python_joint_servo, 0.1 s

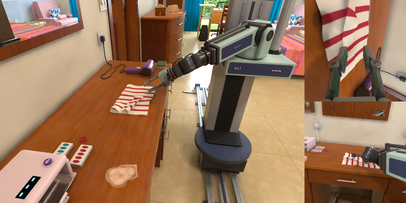R joints 52 76 5 3 -51 -40 -22, 330 -544 54, 0 -82 -57, 0 -57 82, 30. Torso joints 587. Base. Camera 1211 -388 505, -85 -13 -52, -16 99 1
arm.servo_j([0.906, 1.328, 0.005, 0.003, -0.898, -0.701, -0.384])
arm.gripper.move(0.030)
torso.move(0.587)
base.move(0.000, 0.000, 0.000)

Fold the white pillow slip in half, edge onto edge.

arm.servo_j([0.924, 1.401, 0.008, 0.007, -0.710, -0.780, -0.524])
arm.gripper.move(0.039)
